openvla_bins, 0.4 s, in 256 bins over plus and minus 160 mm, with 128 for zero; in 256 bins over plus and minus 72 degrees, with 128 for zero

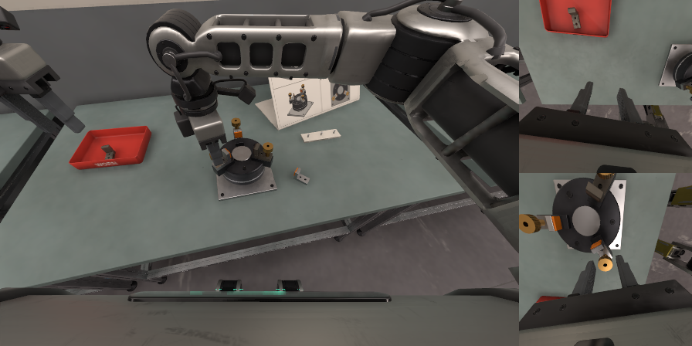R -103 -46 395, 0 57 82, 43 74 -51, 38. L -369 -90 321, 0 57 82, 100 1 0, 45. Base. Head 0 55. Camera 1295, 0 -57 -82

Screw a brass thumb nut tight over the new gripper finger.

128 128 128 128 128 128 69 128 128 128 128 128 128 103 128 128 128 128 128
